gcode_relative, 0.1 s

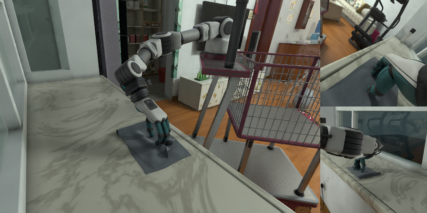R 512 601 677, -6 3 -100, -85 52 7, 36, tips 15 22 124, 21 73 125, 4 74 125, -12 72 121. Camera 423 1099 1020, 15 -90 -41, -98 -18 4

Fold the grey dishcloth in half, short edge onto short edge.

G91 G1 X-2.5 Y1.6 Z0.1 A0.0 B0.0 C0.0 S60.1
M100 (thumb) 0.4 -4.8 -0.1
M100 (index) 0.0 1.1 0.2
M100 (middle) 0.0 4.0 0.0
M100 (ring) 0.0 2.6 0.0
